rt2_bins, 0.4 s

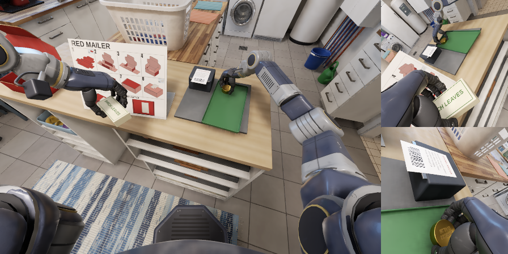R 711 -189 933, 0 0 -100, 88 47 0, 50, tips 15 13 124, 21 77 125, 4 80 125, -12 75 122, -28 90 109. L 402 231 1112, 0 0 -100, -67 74 0, 44, tips 16 -14 125, 21 -74 125, 4 -73 125, -14 -72 122, -28 -69 109. Base. Head 0 54. Camera 107 1 1427, 58 0 -81, 0 -100 0

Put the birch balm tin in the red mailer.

0 128 128 175 128 128 128 170 129 142 126 128 121 127 127 124 127 128 128 128 128 128 128 128 128 128 128 128 128 176 127 128 128 128 128 128 128 128 128 129 128 128 128 128 128 128 128 128 128 128
